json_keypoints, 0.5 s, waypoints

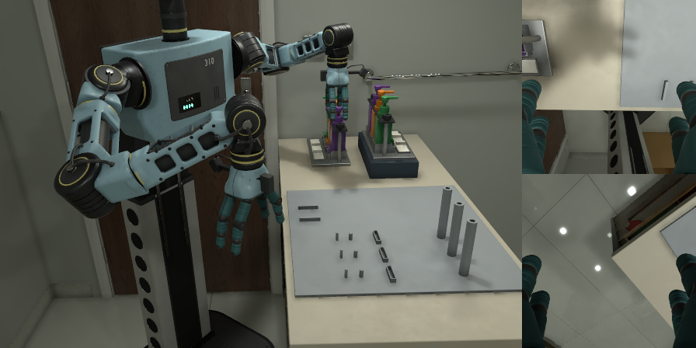R 471 -231 247, 0 0 -100, 0 100 0, 112, tips 19 -66 131, 19 66 131, -19 66 131, -19 -66 131. L 263 428 266, 0 1 -100, 62 -79 -1, 112, tips 18 66 131, 19 -66 131, -19 -66 131, -19 66 131. Base. Camera 980 -804 720, -58 69 -43, 78 63 -4
{"right": {"points": [471.0, -231.0, 367.0, 470.8, -297.0, 247.1, 470.8, -165.3, 246.9], "thumb": [18.6, -65.9, 131.2], "index": [18.6, 65.7, 131.2], "middle": [-18.6, 65.7, 131.2], "ring": [-18.6, -65.7, 131.2]}, "left": {"points": [263.5, 427.1, 386.5, 303.9, 376.5, 265.9, 222.9, 480.4, 267.1], "thumb": [18.2, 65.9, 131.1], "index": [18.6, -66.2, 131.2], "middle": [-18.6, -66.0, 131.0], "ring": [-18.6, 66.1, 131.0]}, "base": [0.0, 0.0, 0.000]}

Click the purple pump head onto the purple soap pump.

{"right": {"points": [470.7, -231.2, 367.1, 470.6, -297.1, 247.1, 470.5, -165.4, 247.0]}, "left": {"points": [276.8, 406.5, 386.7, 317.8, 354.9, 266.8, 236.8, 458.7, 266.7], "thumb": [18.1, 65.9, 131.1], "index": [18.6, -65.7, 131.3], "middle": [-18.6, -65.7, 131.0], "ring": [-18.6, 65.7, 131.1]}}
